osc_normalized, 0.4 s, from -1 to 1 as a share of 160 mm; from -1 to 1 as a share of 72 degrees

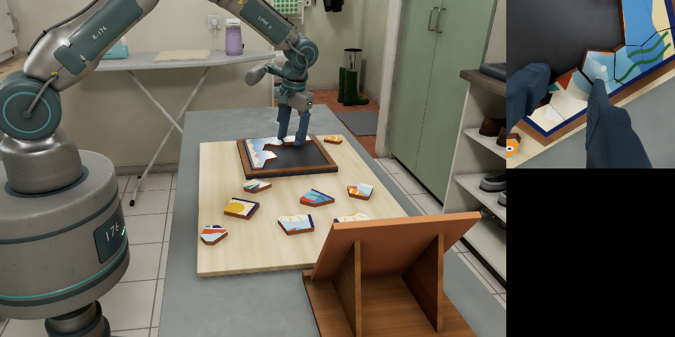R 545 355 909, -17 11 -98, -82 54 20, 45. Base. Camera 599 -777 1355, -11 89 -44, 99 12 -2

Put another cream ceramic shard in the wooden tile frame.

[-0.021, 0.021, -0.011, 0.000, -0.003, 0.000, 0.12, 0.000, 0.000, 0.000]
